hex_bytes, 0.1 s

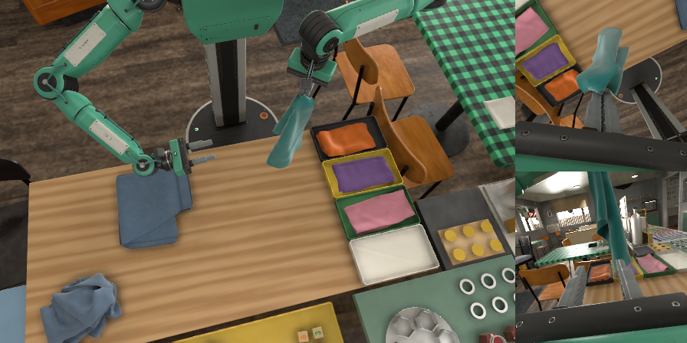R -120 1005 525, 97 -8 24, 24 0 -97, 42. L 156 776 589, 1 100 0, -90 0 43, 2. Base. Camera 1293, 3 91 41, 100 -3 0

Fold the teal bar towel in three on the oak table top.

8008008008008008009EA80080180080C807769F8E800800800
